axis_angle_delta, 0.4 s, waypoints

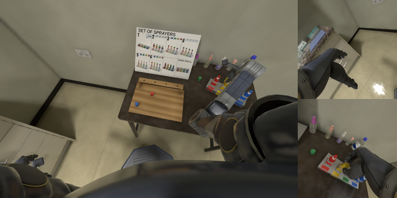R 433 -584 152, 2 -1 -100, 69 -72 2, 13, tips 16 33 124, 24 61 125, 6 60 125, -10 42 56, -22 42 51. L 180 430 164, 0 0 -100, -77 -64 0, 96, tips 15 12 123, 21 -106 124, 4 -106 125, -13 -107 122, -28 -104 102. Base. Camera 95 -15 743, 46 -10 -88, -21 -98 0

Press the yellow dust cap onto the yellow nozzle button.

right position: 0.3 -3.1 0.2; rotation: -0.22 0.08 -0.97 2.1; gripper: 0.0; thumb: 0.2 2.1 -0.8; index: -0.3 -1.2 -0.5; middle: 0.0 -1.0 -0.5; ring: 0.0 0.0 0.0; little: 0.1 0.0 0.0
left position: 0.0 0.0 0.0
base: 0.0 0.0 0.0
